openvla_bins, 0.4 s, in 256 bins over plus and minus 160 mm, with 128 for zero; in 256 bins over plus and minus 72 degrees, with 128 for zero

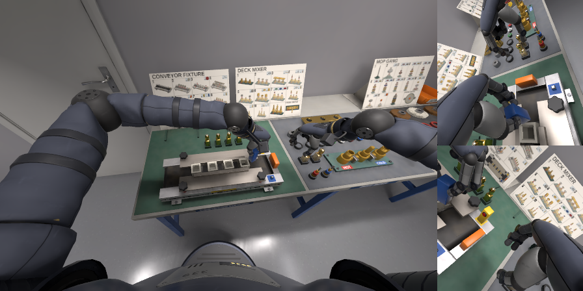R 310 8 556, 1 65 76, -42 -69 59, 42, tips 15 18 124, 24 75 125, 6 75 126, -9 40 66, -22 39 59. L 136 23 544, 0 64 77, -86 38 -32, 16, tips 15 -31 124, 24 -62 126, 7 -63 125, -10 -43 56, -22 -42 50. Base. Head 0 50. Camera 603, 0 -64 -77

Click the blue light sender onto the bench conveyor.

128 128 128 128 128 128 113 128 128 128 128 128 128 128 128 128 128 128 128 128 128 128 181 162 116 127 149 152 4 128 128 128 128 128 128 128 128 128 128 128 128 128 128 128 128 128 128 128 128
